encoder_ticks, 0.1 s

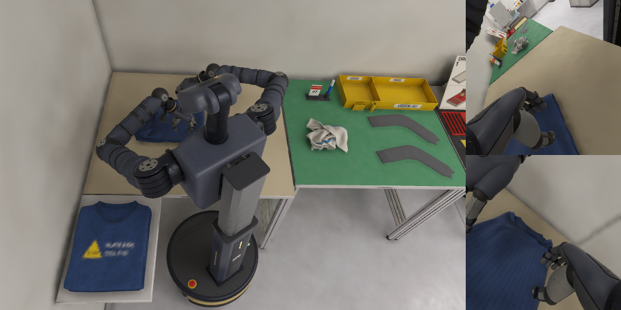R joints 63 57 -76 97 92 -40 -25, 561 -199 93, 8 11 -99, 57 81 14, 47, tips 15 16 124, 21 78 125, 4 78 126, -13 79 121, -27 80 109. L joints 62 12 -73 93 87 -79 -49, 403 -77 97, 4 7 -100, 54 84 9, 48, tips 15 -15 125, 21 -78 125, 4 -78 125, -13 -79 122, -27 -80 109. Torso joints 720. Base. Camera -466 408 1338, 41 -39 -82, -60 -80 9
2767,2696,1181,3146,3099,1588,1761,47,15,16,124,21,78,125,4,78,126,-13,79,121,-27,80,109,2754,2190,1218,3106,3037,1144,1491,48,15,-15,125,21,-78,125,4,-78,125,-13,-79,122,-27,-80,109,720,0,0,2048

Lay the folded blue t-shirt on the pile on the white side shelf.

2734,2737,1197,3155,3143,1604,1698,49,15,16,124,21,79,125,4,79,126,-13,78,121,-27,81,109,2745,2145,1198,3090,3008,1159,1510,49,15,-15,125,21,-78,125,4,-78,125,-13,-78,122,-27,-81,109,720,0,0,2048
